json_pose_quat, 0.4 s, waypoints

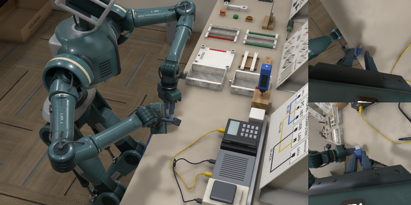R 400 -127 171, 15 75 -65, 25 -66 -71, 15. L 352 57 64, 0 0 -100, 77 -64 0, 30. Base. Camera 753 -1365 1293, -24 74 -63, 95 31 0
{"right": {"position": [0.400, -0.127, 0.171], "rotation": [0.403, -0.903, -0.085, -0.121], "gripper": 0.015}, "left": {"position": [0.352, 0.057, 0.064], "rotation": [0.000, 0.904, 0.427, 0.000], "gripper": 0.030}, "base": [0.000, 0.000, 0.000]}

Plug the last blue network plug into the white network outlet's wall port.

{"right": {"position": [0.400, -0.127, 0.172], "gripper": 0.000}, "left": {"position": [0.352, 0.052, 0.016], "rotation": [0.002, 0.899, 0.437, -0.007]}}
